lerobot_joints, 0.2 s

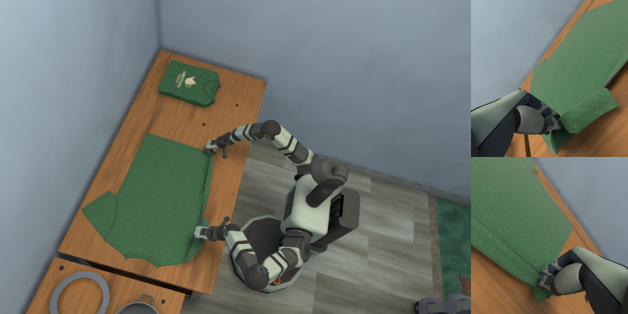R joints 129 4 -10 98 -9 1 -6, 570 -268 54, -9 -1 -100, 100 0 -9, 0, tips 13 32 105, 18 42 105, 3 40 105, -10 38 102. L joints 137 43 41 124 51 16 -18, 489 219 132, -1 1 -100, -100 0 1, 0, tips 13 -33 106, 18 -43 106, 4 -42 106, -10 -38 103. Torso joints 683. Base. Camera 472 637 1693, -2 -49 -87, -96 -24 16
{"right_j1.pos": 129.0, "right_j2.pos": 4.0, "right_j3.pos": -10.3, "right_j4.pos": 98.4, "right_j5.pos": -9.3, "right_j6.pos": 1.4, "right_j7.pos": -5.8, "right_grip.pos": 0, "right_thumb_x.pos": 13.1, "right_thumb_y.pos": 32.0, "right_thumb_z.pos": 104.7, "right_index_x.pos": 17.9, "right_index_y.pos": 41.6, "right_index_z.pos": 105.3, "right_middle_x.pos": 2.6, "right_middle_y.pos": 39.7, "right_middle_z.pos": 105.0, "right_ring_x.pos": -10.5, "right_ring_y.pos": 38.0, "right_ring_z.pos": 101.8, "left_j1.pos": 136.9, "left_j2.pos": 43.0, "left_j3.pos": 41.4, "left_j4.pos": 124.3, "left_j5.pos": 50.5, "left_j6.pos": 15.6, "left_j7.pos": -17.8, "left_grip.pos": 0, "left_thumb_x.pos": 12.8, "left_thumb_y.pos": -32.7, "left_thumb_z.pos": 105.8, "left_index_x.pos": 18.4, "left_index_y.pos": -43.1, "left_index_z.pos": 105.8, "left_middle_x.pos": 3.6, "left_middle_y.pos": -41.9, "left_middle_z.pos": 105.9, "left_ring_x.pos": -10.4, "left_ring_y.pos": -38.2, "left_ring_z.pos": 102.6, "t1.pos": 682.9, "forward.pos": 0.0, "left.pos": 0.0, "turn_left.pos": 0.0}

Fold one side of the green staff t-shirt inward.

{"right_j1.pos": 128.8, "right_j2.pos": 4.0, "right_j3.pos": -10.3, "right_j4.pos": 97.9, "right_j5.pos": -9.3, "right_j6.pos": 0.9, "right_j7.pos": -5.8, "right_grip.pos": 0, "right_thumb_x.pos": 18.9, "right_thumb_y.pos": 72.6, "right_thumb_z.pos": 77.4, "right_index_x.pos": 14.8, "right_index_y.pos": 16.7, "right_index_z.pos": 90.2, "right_middle_x.pos": 5.0, "right_middle_y.pos": 28.1, "right_middle_z.pos": 97.8, "right_ring_x.pos": -10.4, "right_ring_y.pos": 38.4, "right_ring_z.pos": 101.7, "left_j1.pos": 136.9, "left_j2.pos": 42.8, "left_j3.pos": 41.4, "left_j4.pos": 123.8, "left_j5.pos": 50.5, "left_j6.pos": 15.4, "left_j7.pos": -18.1, "left_grip.pos": 0, "left_thumb_x.pos": 18.9, "left_thumb_y.pos": -77.7, "left_thumb_z.pos": 76.0, "left_index_x.pos": 14.2, "left_index_y.pos": -16.6, "left_index_z.pos": 90.6, "left_middle_x.pos": 4.4, "left_middle_y.pos": -28.4, "left_middle_z.pos": 98.0, "left_ring_x.pos": -10.4, "left_ring_y.pos": -39.0, "left_ring_z.pos": 102.5, "t1.pos": 682.9, "forward.pos": 0.0, "left.pos": 0.0, "turn_left.pos": 0.0}
